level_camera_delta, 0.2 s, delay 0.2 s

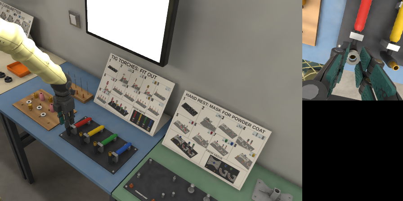R -310 913 882, 0 100 0, 82 0 -58, 22. Base. Camera 1026, 6 64 76, 100 -10 0

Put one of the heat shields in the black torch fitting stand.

R500504500500500500498 B500500500
